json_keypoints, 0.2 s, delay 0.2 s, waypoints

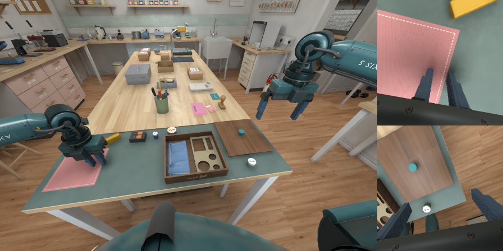R 425 -370 165, 0 -1 -100, -19 -98 1, 110. L 438 275 14, 0 1 -100, -1 -100 -1, 26. Base. Camera 113 -13 436, 75 -12 -66, -16 -99 0
{"right": {"points": [425.4, -369.5, 284.8, 437.2, -306.4, 164.3, 413.0, -434.1, 165.2]}, "left": {"points": [437.8, 274.3, 134.0, 437.8, 252.6, 13.8, 438.2, 298.3, 14.3]}, "base": [0.0, 0.0, 0.000]}

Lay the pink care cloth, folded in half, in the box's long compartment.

{"right": {"points": [425.2, -368.8, 284.6, 436.6, -306.0, 164.0, 413.4, -433.9, 165.2]}, "left": {"points": [437.6, 274.1, 131.9, 437.9, 252.4, 11.7, 438.3, 298.1, 12.1]}, "base": [0.3, 0.1, 0.000]}
